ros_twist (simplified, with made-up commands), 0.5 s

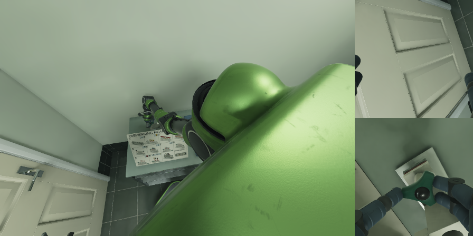R 596 -344 121, 0 0 -100, 43 -90 0, 37, tips 0 -22 144, 12 31 146, -12 34 146. L 427 422 184, 68 18 -71, -68 -18 -71, 126, tips 0 75 145, 12 -74 147, -12 -74 147. Base. Head -52 55. Camera 78 -57 994, 35 -45 -82, -79 -61 0

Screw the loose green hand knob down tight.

right_twist: {linear: {x: 0.004, y: 0.000, z: 0.000}, angular: {x: -0.01, y: 0.01, z: -0.65}}
right_gripper: {position: 0.022}
right_thumb: {thumb_x: 0.000, thumb_y: 0.000, thumb_z: 0.000}
right_index: {index_x: 0.000, index_y: 0.000, index_z: 0.000}
right_middle: {middle_x: 0.000, middle_y: 0.000, middle_z: 0.000}
left_twist: {linear: {x: 0.000, y: 0.000, z: 0.000}, angular: {x: 0.00, y: 0.00, z: 0.00}}
left_gripper: {position: 0.126}
left_thumb: {thumb_x: 0.000, thumb_y: 0.000, thumb_z: 0.000}
left_index: {index_x: 0.000, index_y: 0.000, index_z: 0.000}
left_middle: {middle_x: 0.000, middle_y: 0.000, middle_z: 0.000}
cmd_vel: {linear: {x: 0.000, y: 0.000}, angular: {z: 0.000}}
head: {pan: 0.00, tilt: 0.00}
